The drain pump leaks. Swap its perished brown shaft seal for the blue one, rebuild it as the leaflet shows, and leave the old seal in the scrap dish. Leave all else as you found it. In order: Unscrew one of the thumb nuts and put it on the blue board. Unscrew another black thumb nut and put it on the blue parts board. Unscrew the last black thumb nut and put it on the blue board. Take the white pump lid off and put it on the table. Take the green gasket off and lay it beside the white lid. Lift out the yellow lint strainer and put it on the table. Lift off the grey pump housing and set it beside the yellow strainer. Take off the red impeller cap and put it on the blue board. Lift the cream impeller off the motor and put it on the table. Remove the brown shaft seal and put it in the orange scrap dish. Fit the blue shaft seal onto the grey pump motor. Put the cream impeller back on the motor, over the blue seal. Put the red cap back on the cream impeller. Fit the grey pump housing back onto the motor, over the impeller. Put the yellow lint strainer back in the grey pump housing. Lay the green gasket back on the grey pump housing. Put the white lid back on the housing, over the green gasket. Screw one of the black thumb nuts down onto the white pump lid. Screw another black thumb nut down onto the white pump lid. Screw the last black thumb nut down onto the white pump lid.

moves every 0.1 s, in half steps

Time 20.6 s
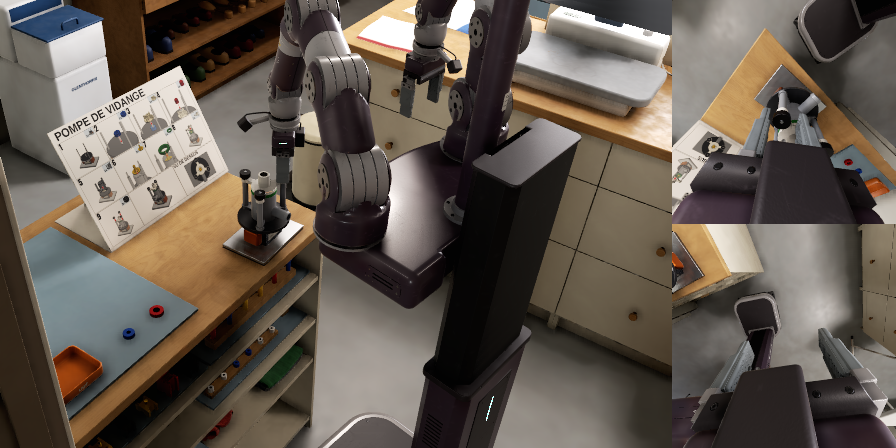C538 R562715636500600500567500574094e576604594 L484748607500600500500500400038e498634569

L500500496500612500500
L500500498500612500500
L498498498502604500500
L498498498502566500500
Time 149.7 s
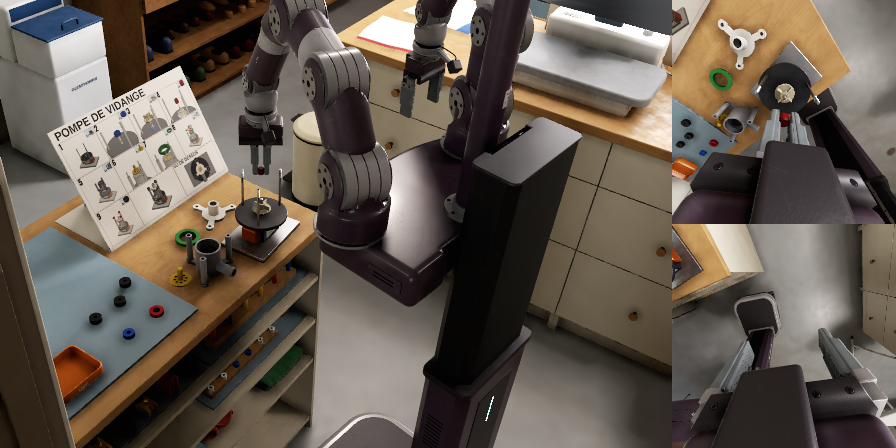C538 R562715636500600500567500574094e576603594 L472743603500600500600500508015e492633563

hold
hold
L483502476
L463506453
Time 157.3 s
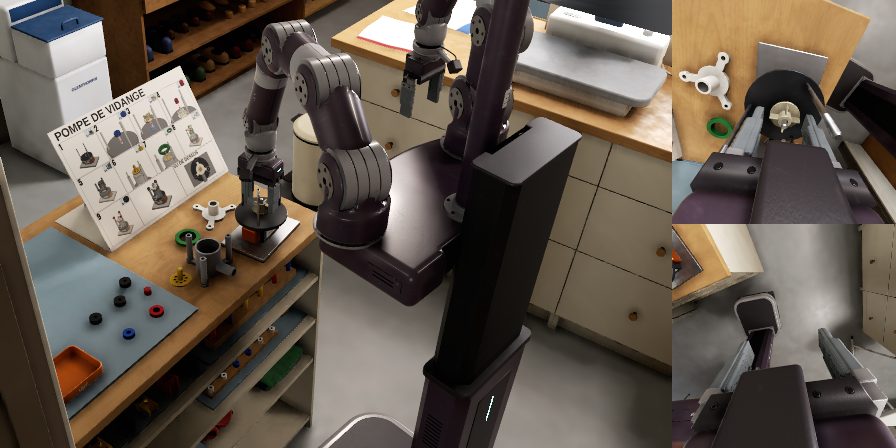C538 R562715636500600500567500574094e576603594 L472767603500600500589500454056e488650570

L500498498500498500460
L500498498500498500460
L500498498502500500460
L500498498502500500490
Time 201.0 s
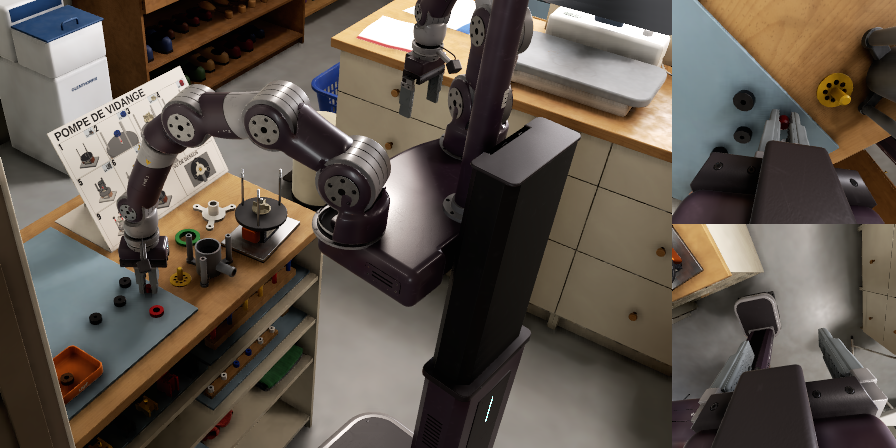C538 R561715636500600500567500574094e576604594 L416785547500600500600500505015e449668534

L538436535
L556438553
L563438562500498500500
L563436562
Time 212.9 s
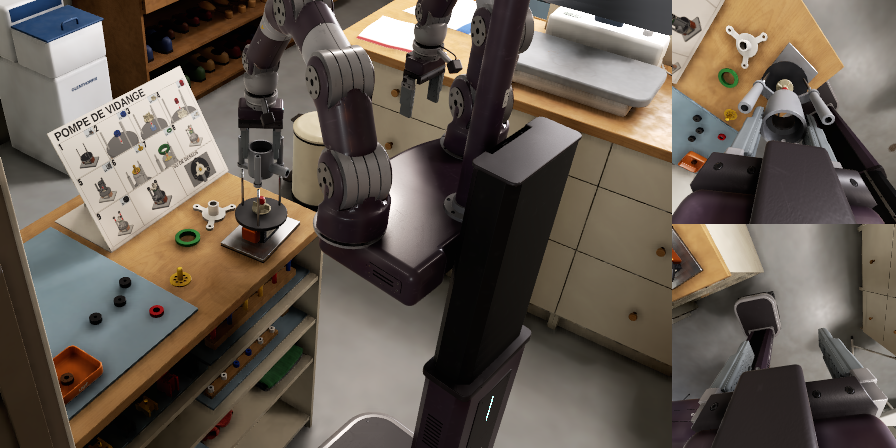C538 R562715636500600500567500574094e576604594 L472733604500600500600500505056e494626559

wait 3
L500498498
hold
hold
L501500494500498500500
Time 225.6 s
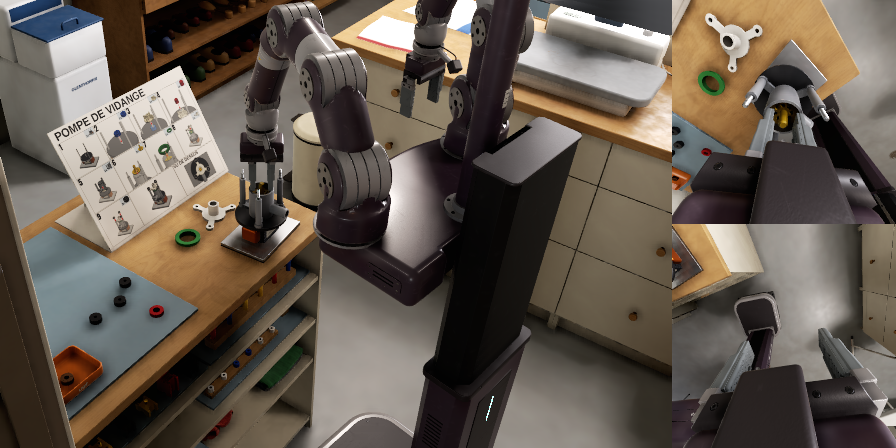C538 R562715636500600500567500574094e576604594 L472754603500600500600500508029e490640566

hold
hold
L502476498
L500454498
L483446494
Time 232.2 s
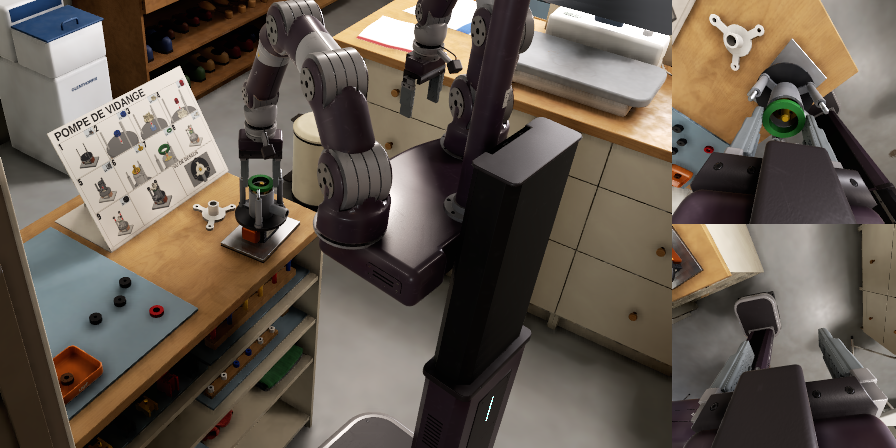C538 R562715636500600500567500574094e576604594 L472751602500600500600500508058e490638565

hold
hold
L500498498498500516500
L500500500497500528500
L502502500499500524500
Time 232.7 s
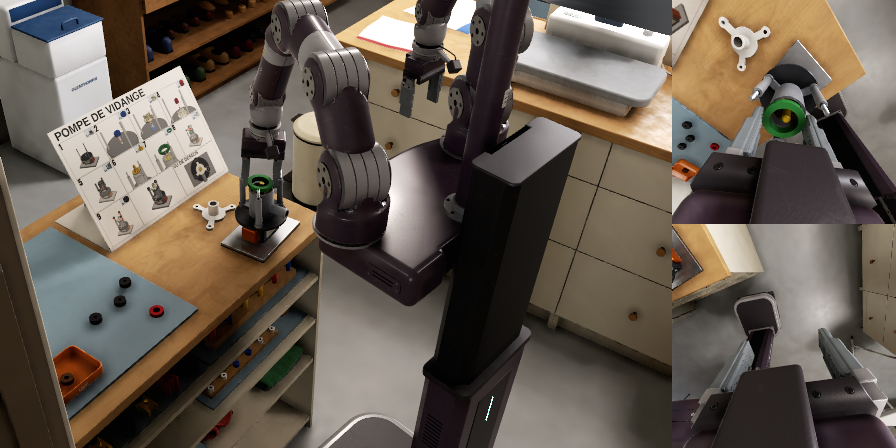C538 R561715636500600500567500574094e576604594 L472751603490600499599510508058e494638566

L502506500
L504504498
L506502499
L504502496500500498500
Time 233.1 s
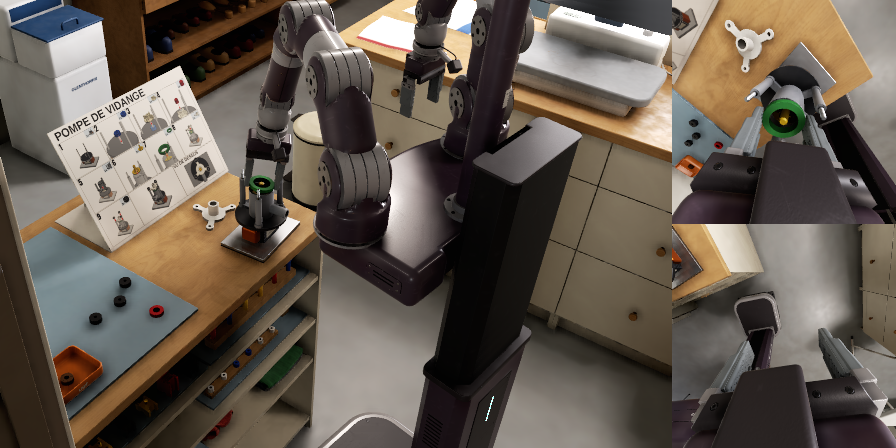C538 R562715636500600500567500574094e576604594 L472752603486599499599514508058e495638566

L502504496501500492500
L498506498502500482500
L496506498501500476500
L496504498502500482500
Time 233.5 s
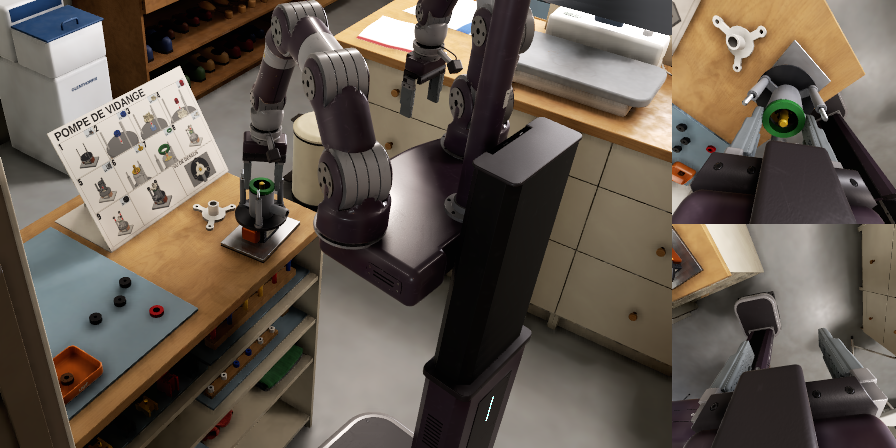C538 R562715636500600500567500574094e576604594 L472754603497600499600503508058e491640566

L498504498
hold
hold
hold
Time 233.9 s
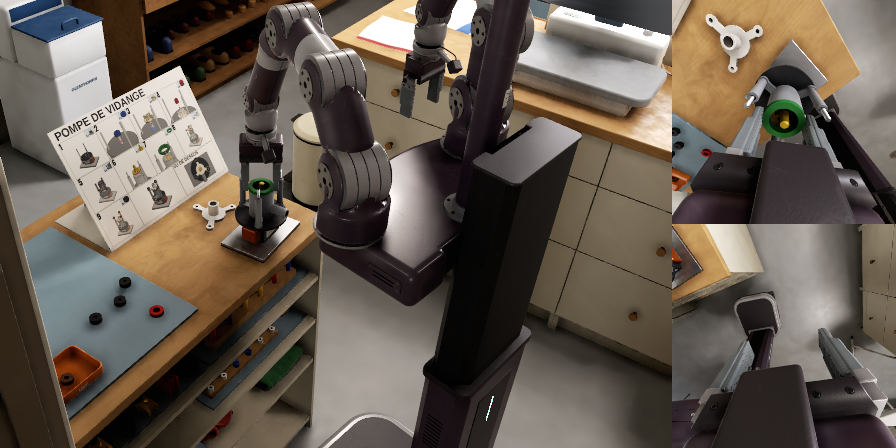C538 R562715636500600500567500574094e576604594 L472754603500600500600500508058e490640566

hold
L500500496500500500517
hold
L500500498
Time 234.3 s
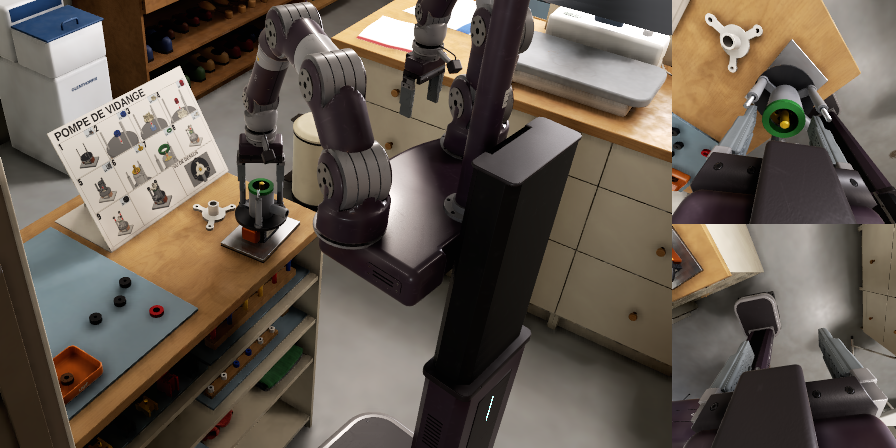C538 R561715636500600500567500574094e576604594 L472754603500600500600500508075e490640566

hold
hold
hold
L502470496
L500442498
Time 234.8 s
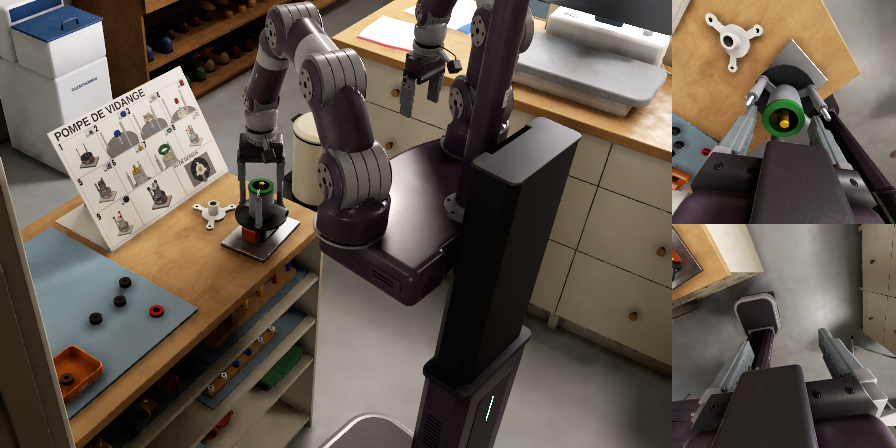C538 R561715636500600500567500574094e576604594 L472753603500600500600500508075e490639566

L485434508
L466444518500500500467
L436462535
L410484548498502500500
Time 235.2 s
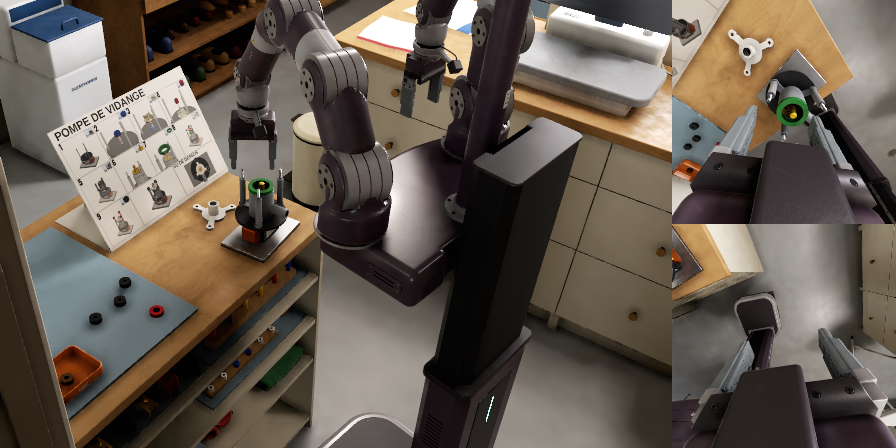C538 R562715636500600500567500574094e576604594 L465741607500600501600500508075e488635563

L398512551
L402536549
L425570540504502502500
L453596527
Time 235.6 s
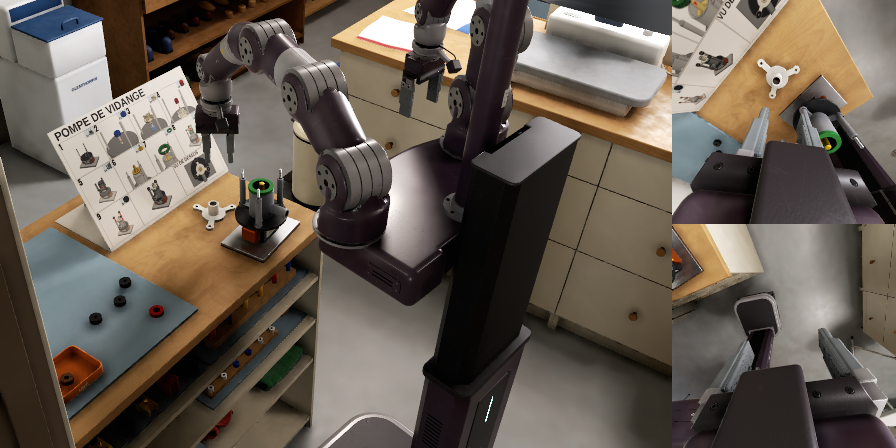C538 R561715636500600500567500574094e576604594 L445748618501600499600499506042e477653569

L476610513
L489610505502502502500
L494594499
L496572498
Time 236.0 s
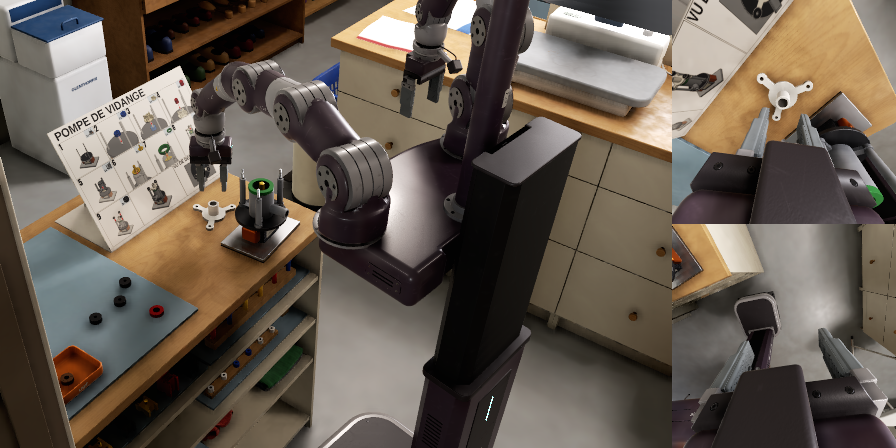C538 R562715636500600500567500574094e576603594 L442768620501600499600499505042e474675572

L498542500
L500522500
L502508498
hold
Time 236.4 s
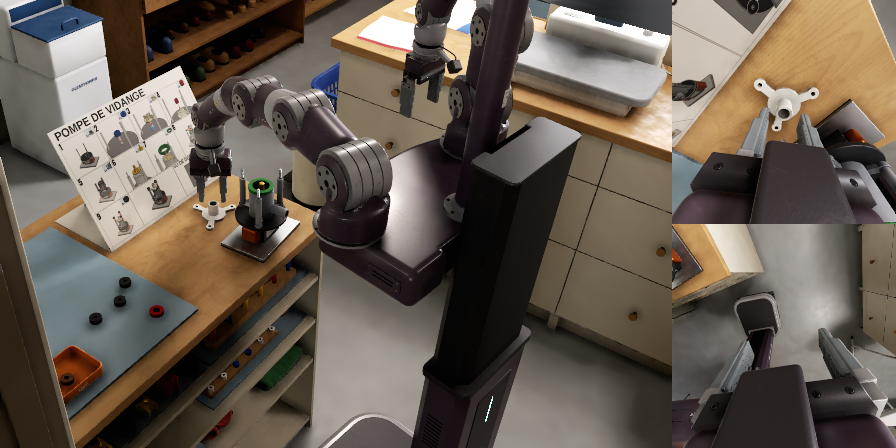C538 R562715636500600500567500574094e576604594 L441777620500600500600500505042e474681572

hold
hold
L500512500
L500526502
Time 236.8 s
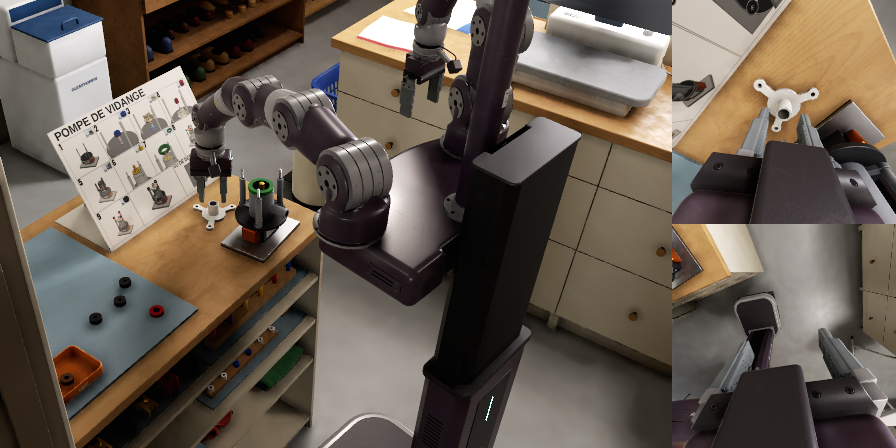C538 R562715636500600500567500574094e576604594 L441778620500600500600500505042e474682572

L502538502
L500538500
L500528500
L502516500
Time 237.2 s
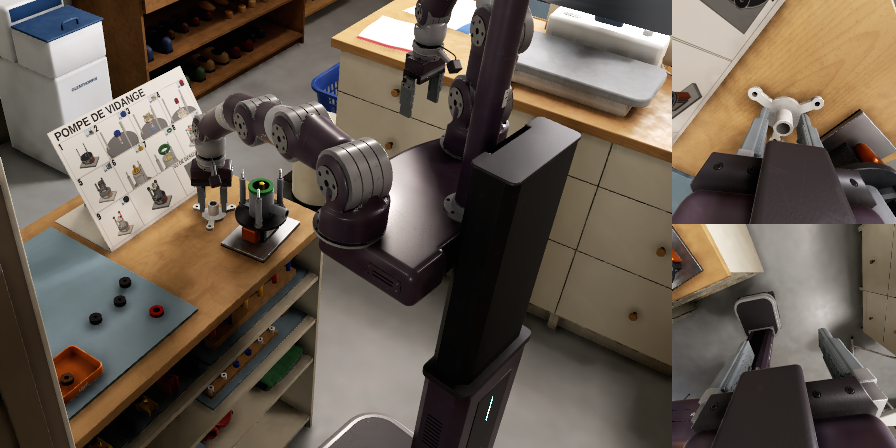C538 R562715636500600500567500574094e576604594 L441785621500600499600500505042e475692572

L502506498
hold
hold
L500498498502500500460
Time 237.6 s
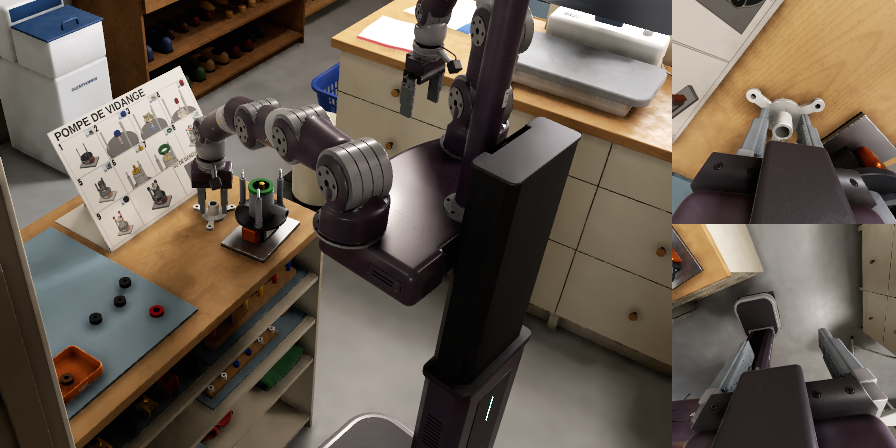C538 R562715636500600500567500574094e576604594 L442786621500600500600500505042e475693572

L500498498502500500460
L500498498500500500460
L502498498500500500490
L502498496500500500490
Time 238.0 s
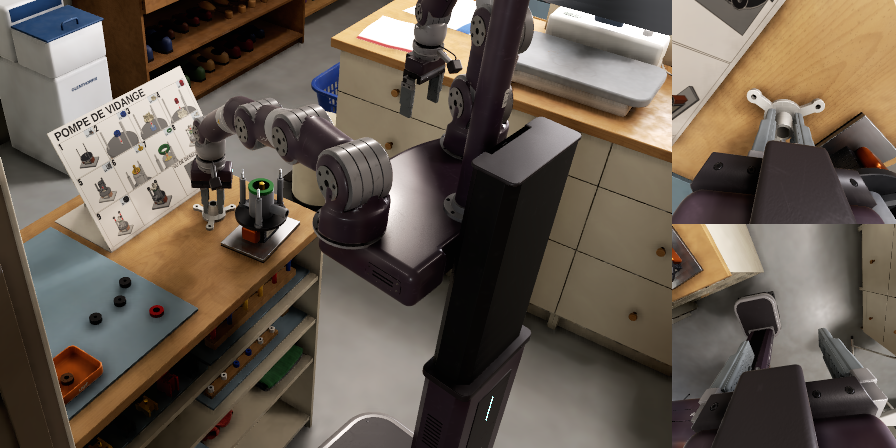C538 R562715636500600500567500574094e576604594 L441786621500600500600500505025e475693572

L500498496500500500490
hold
hold
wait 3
L502474498
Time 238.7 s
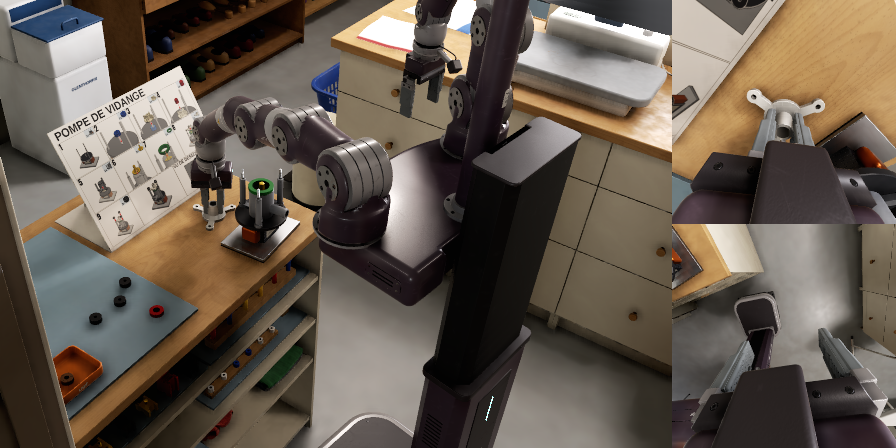C538 R562715636500600500567500574094e576604594 L441786621500600500600500505025e475693572

L502446498
L500414500
L498398498
L496388496
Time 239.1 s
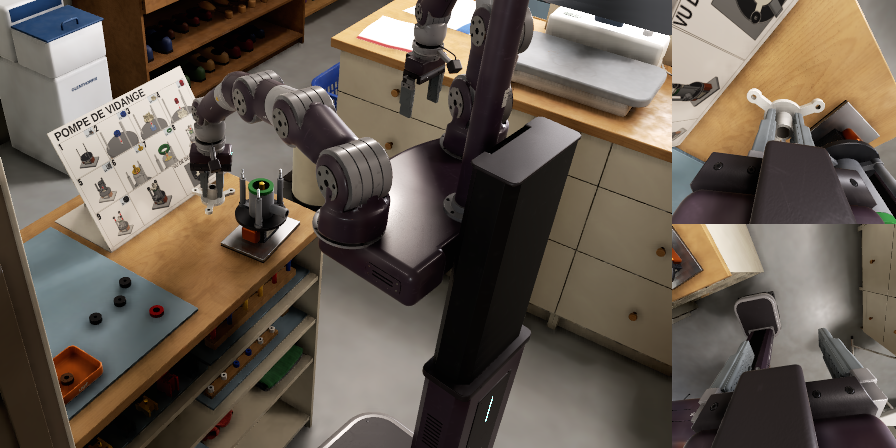C538 R561715636500600500567500574094e576604594 L441774621499600501600500505025e474676572

L495390493
L495392493
L501398494
L515414490
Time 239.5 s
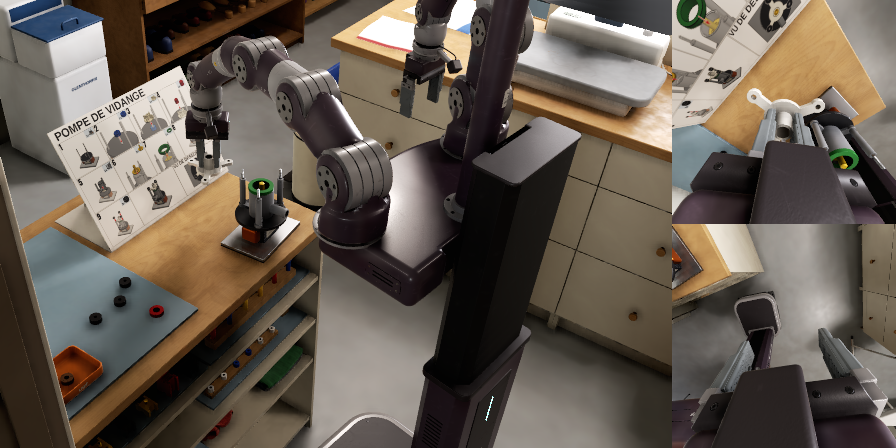C538 R562715636500600500567500574094e576604594 L440752620500600501600500505025e475658570

L532432482
L560456469
L583476457
L595486448498498500500
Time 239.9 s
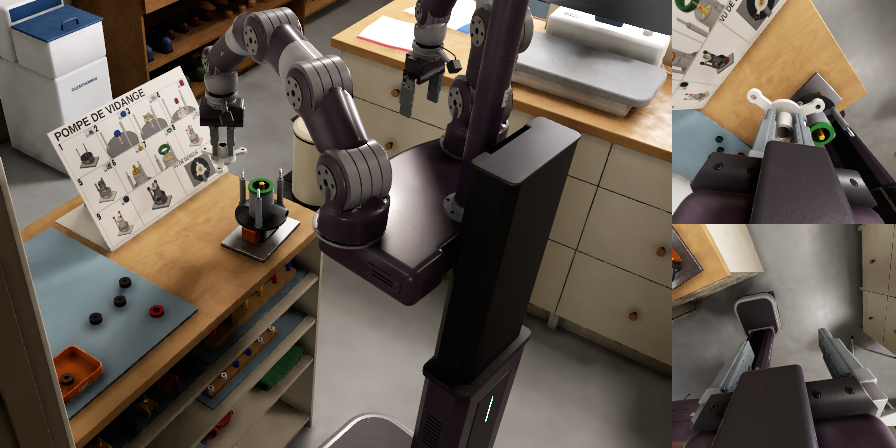C538 R561715636500600500567500574094e576604594 L452740615499600501600501505025e482642566

L595490446
L584498453
Re500502500 L567506461e529468493
L543510475
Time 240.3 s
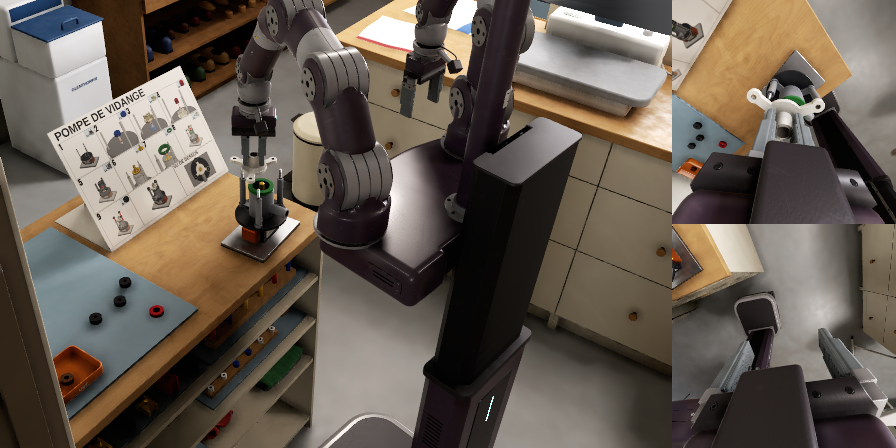C538 R562715636500600500567500574094e576604594 L469740605499600500600501506025e491632563

L522512486500500498500
hold
hold
L500498496
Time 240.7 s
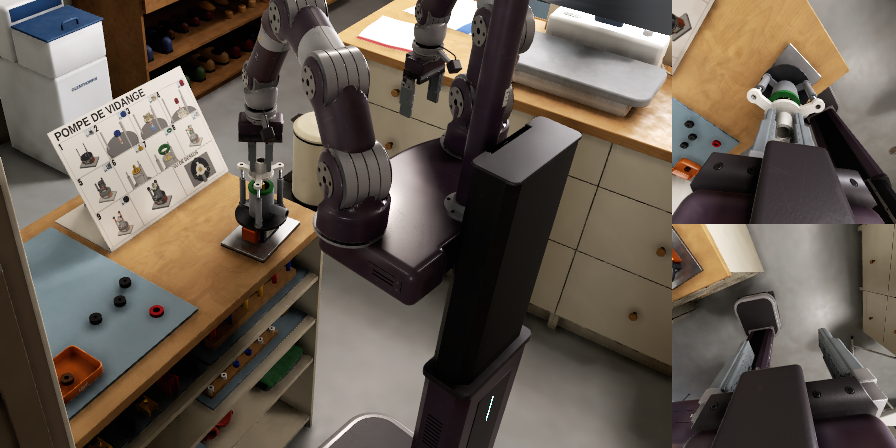C538 R561715636500600500567500574094e576604594 L472742604500600500600500506025e492631563

hold
hold
hold
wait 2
L502500498
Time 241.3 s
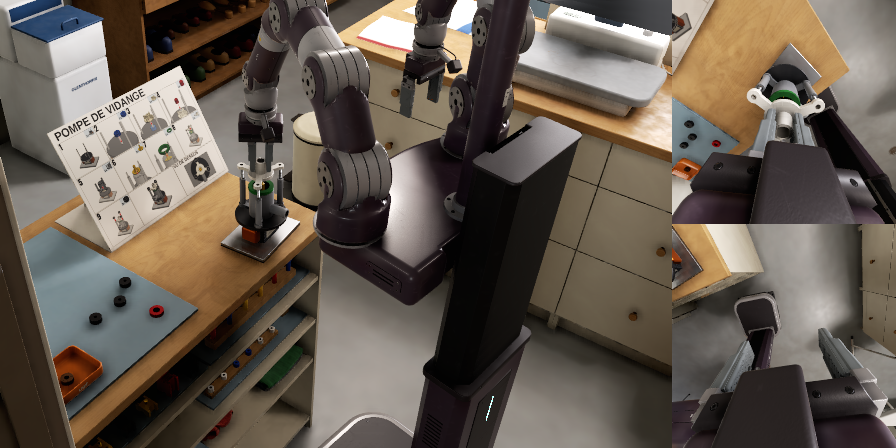C538 R562715636500600500567500574094e576604594 L472742604500600500600500506025e492631563

L504502498
L502506498
L500510498
L498512498
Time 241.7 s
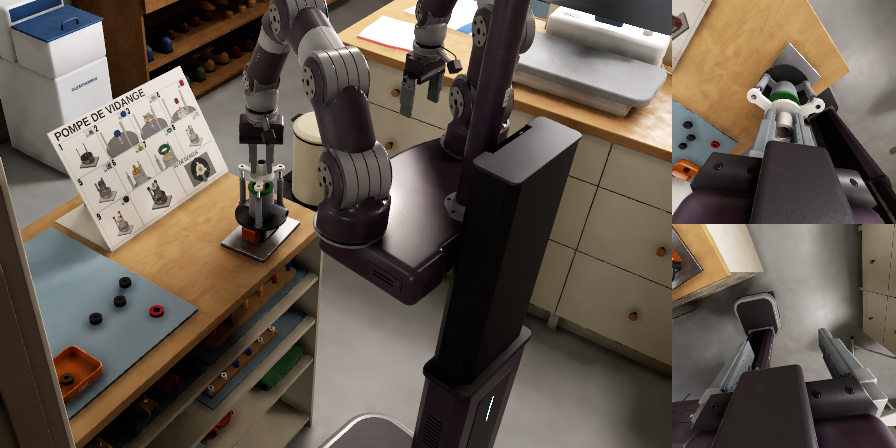C538 R562715636500600500567500574094e576604594 L472743604500600500600500506025e492633563

L500510496
L500506496
hold
hold
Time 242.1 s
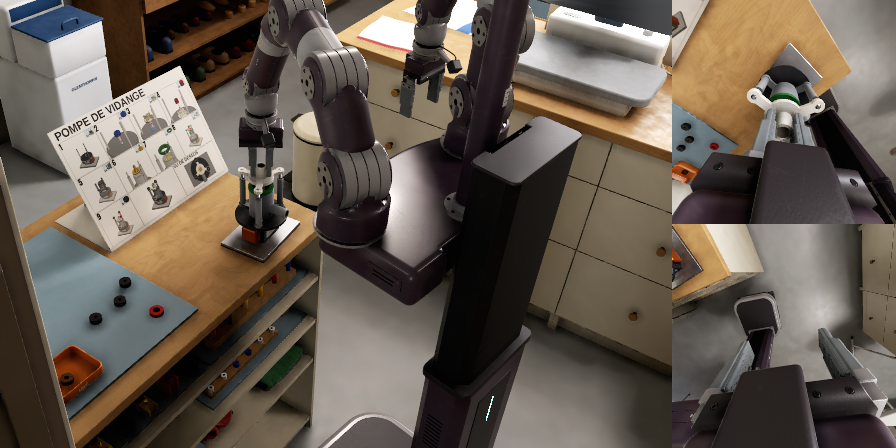C538 R562715636500600500567500574094e576604594 L472745604500600500600500506025e491634564

hold
L502512498
L502526498
L502524498
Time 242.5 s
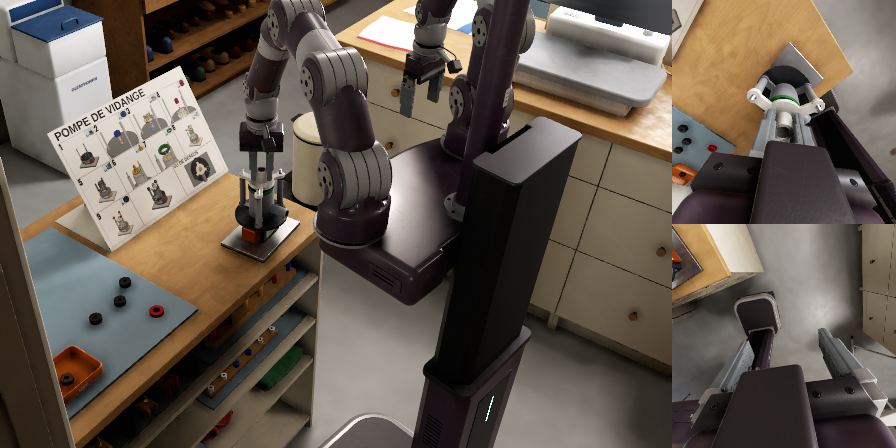C538 R562715636500600500567500574094e576604594 L472749604500600500600500506025e491636565

L502514498500500500517
L502504498
hold
hold
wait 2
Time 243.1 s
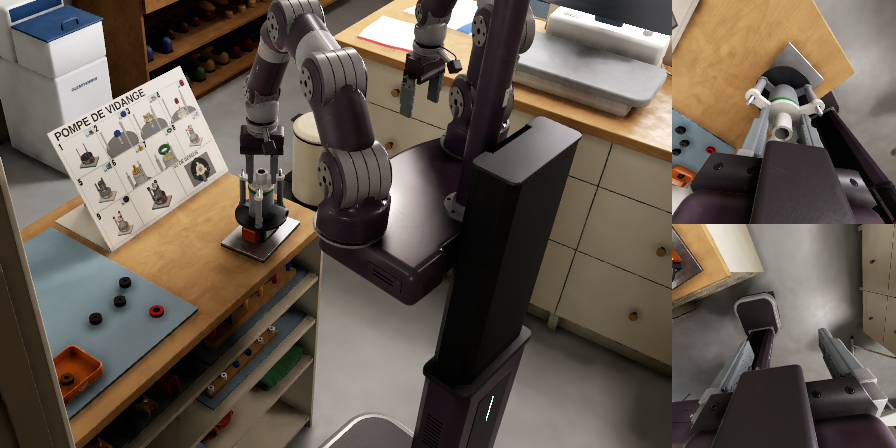C538 R562715636500600500567500574094e576604594 L473750604500600500600500506042e491637566

L498472496
L495446493
L484440482502498500500
L468452464500496500496
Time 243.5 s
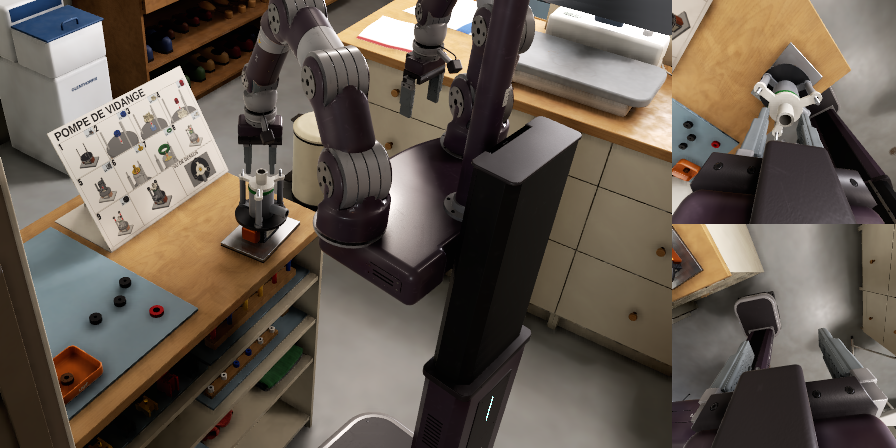C538 R562715636500600500567500574094e576604594 L471742603500600500600500507042e491631562

L444476443500492500500
L426500427500490500500
L422520423498490500500
L424528425498490500500
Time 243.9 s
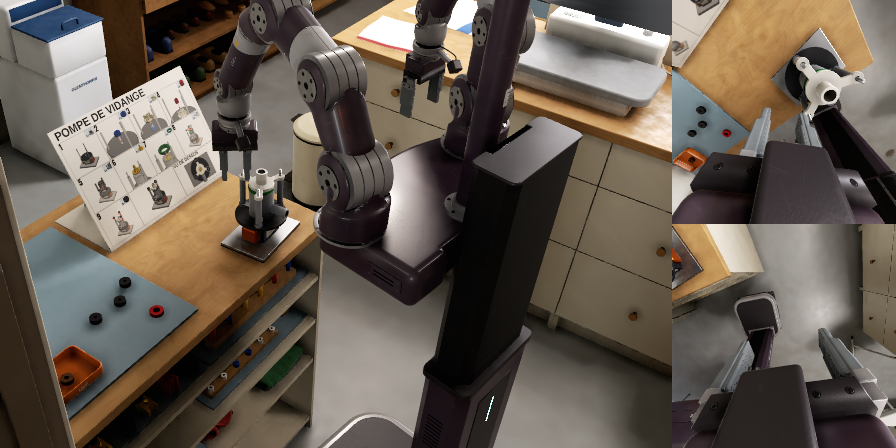C538 R562715636500600500567500574094e576604594 L457740590500600501599500513038e483629554

L428538427500488502500
L432544426500488502500
L434548424500490502500
L430550424500490502500
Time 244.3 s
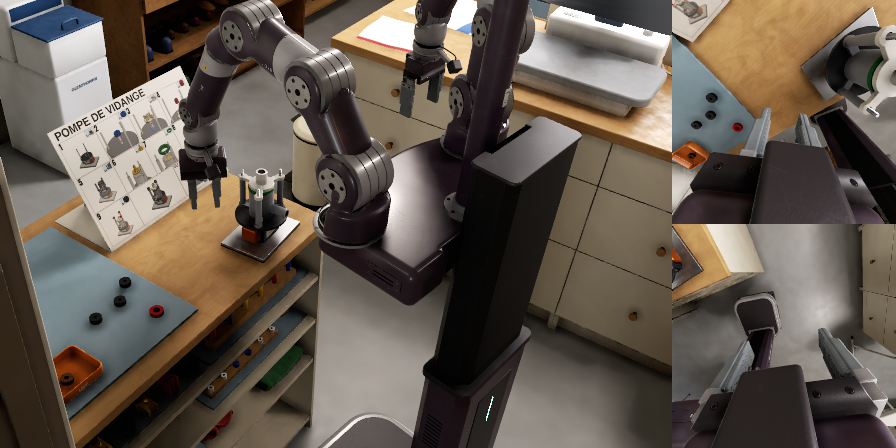C538 R562715636500600500567500574094e576604594 L442749574501600501598499521038e471634548

L428552425500488502500
L426554427498488502500
L425552431498490502500
L427552433500490502500
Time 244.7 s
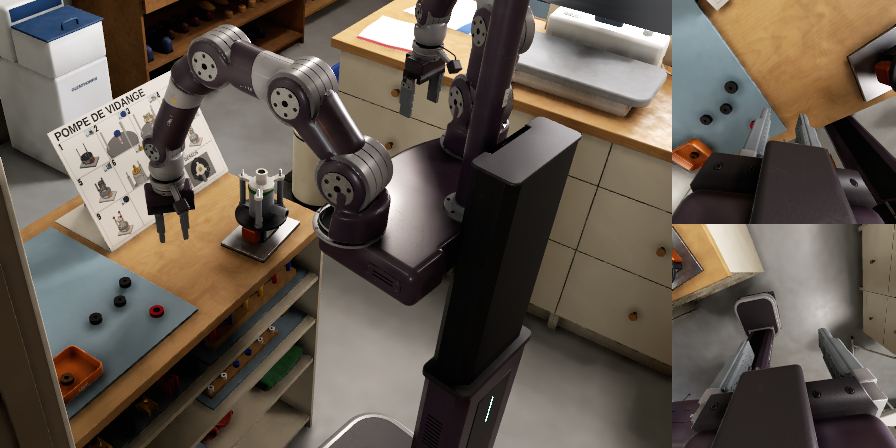C538 R561715636500600500567500574094e576604594 L429759561501600500596499528038e459644541

L427554433500488502500
L428556429500488502500
L428554429500490504500
L429550435500490504500
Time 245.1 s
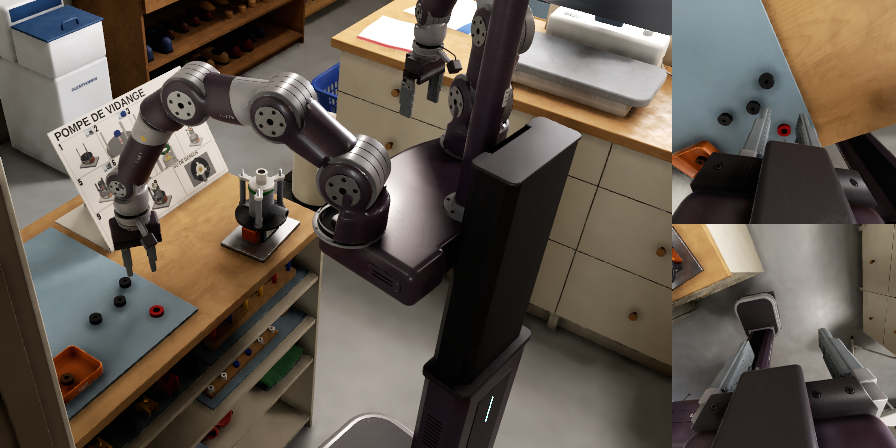C538 R561715636500600500567500574094e576604594 L411772545501600501593499536038e449658531

L445542449500488502500
L464532466500490502500
L482520484498492504500
L494512495
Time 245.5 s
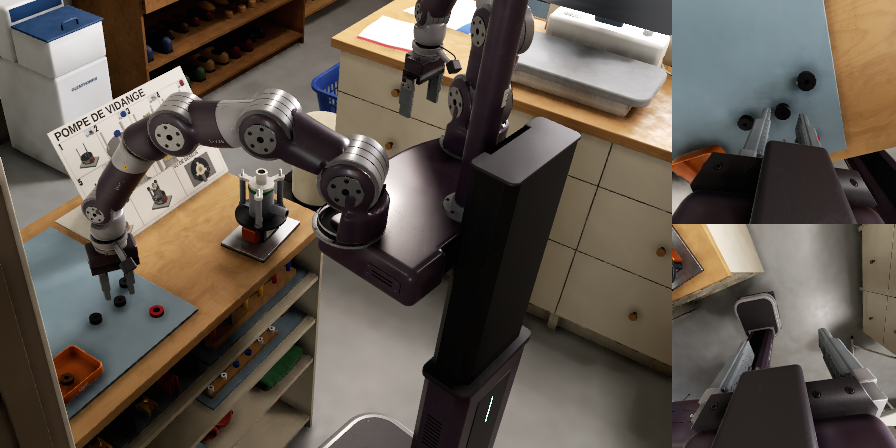C538 R561715635500600500567500574094e576604594 L403780537501600500590499543038e445668526

L500506500500498502500
hold
hold
hold
hold
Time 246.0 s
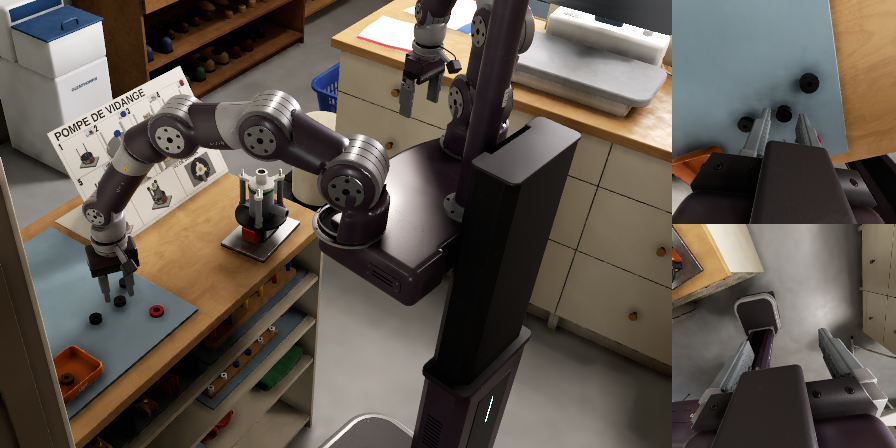C538 R561715635500600500567500574094e576604594 L402781537500600500590500544038e444669526

hold
L502496500
hold
L504498500
hold
